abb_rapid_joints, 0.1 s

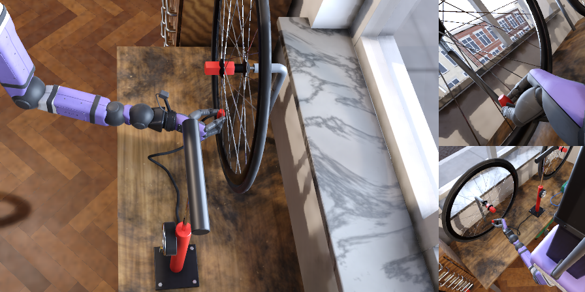R joints -74 0 94 -5 -7 81, 103 592 135, -44 89 -13, 89 45 9, 16, tips 16 28 123, 19 59 122, 7 58 123, -8 29 64, -18 31 57. Torso joints 200. Base. Camera 830 351 1282, -47 17 -86, 11 98 13
MoveAbsJ [-74.3,0.3,93.7,-5.2,-6.8,81.5], vmax, fine, tool0;
g_MoveTo 15.6;
Set_thumb [16.0,27.6,122.6];
Set_index [19.0,58.9,121.9];
Set_middle [6.9,57.6,123.0];
Set_ring [-8.0,28.6,64.1];
Set_little [-17.5,30.8,56.8];
Set_torso [200.0];
Set_base [0.0,0.0,0.0];

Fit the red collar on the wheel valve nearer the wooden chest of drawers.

MoveAbsJ [-73.6,-0.4,94.3,-6.0,-6.4,81.5], vmax, fine, tool0;
g_MoveTo 3.0;
Set_thumb [15.0,33.1,121.6];
Set_index [22.4,62.9,122.9];
Set_middle [6.4,63.3,122.6];
Set_ring [-8.4,30.1,73.3];
Set_little [-17.4,31.7,67.9];
Set_base [0.1,0.0,0.0];
